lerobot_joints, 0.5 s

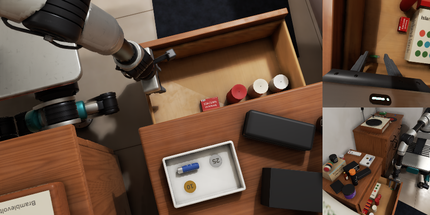R joints 28 110 7 59 28 -1 121, 479 -175 186, 23 -2 -97, -1 -100 1, 60. Torso joints 11. Camera 412 -449 1376, 4 15 -99, 97 -25 0
{"j1.pos": 28.3, "j2.pos": 109.8, "j3.pos": 6.9, "j4.pos": 59.1, "j5.pos": 28.4, "j6.pos": -1.1, "j7.pos": 120.9, "grip.pos": 47, "t1.pos": 11.4}

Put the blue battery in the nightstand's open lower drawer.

{"j1.pos": 25.5, "j2.pos": 89.5, "j3.pos": 6.2, "j4.pos": 85.6, "j5.pos": 35.3, "j6.pos": -17.0, "j7.pos": 133.8, "grip.pos": 47, "t1.pos": 10.0}
